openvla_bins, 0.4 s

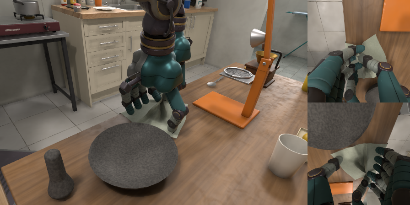R 1 36 642, -3 73 68, -75 -47 47, 121, tips 0 -76 232, 37 73 235, 0 73 235, -37 73 235. L 38 -36 738, -8 85 53, 71 42 -57, 0, tips 0 11 230, 37 9 228, 0 -15 236, -37 4 228. Camera 399, 7 -85 -52

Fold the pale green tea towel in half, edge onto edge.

124 113 119 122 125 126 126 128 139 128 128 118 128 128 118 128 128 118 128 128 128 128 128 128 128 0 128 128 128 128 128 128 128 128 128 128 128 128
